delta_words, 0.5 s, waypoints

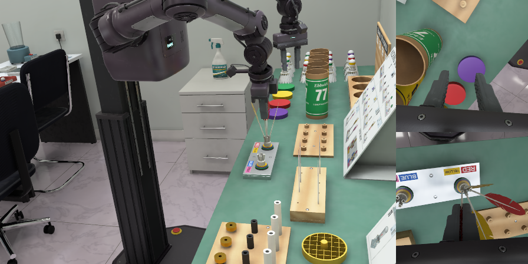R 152 474 1226, 6 98 20, 28 -21 94, 2. L 289 413 1510, 0 100 0, -98 0 -21, 36. Camera 618, -4 38 92, 99 11 0

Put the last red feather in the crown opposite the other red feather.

R right 1 down 9 away 2 close 1 L right 0
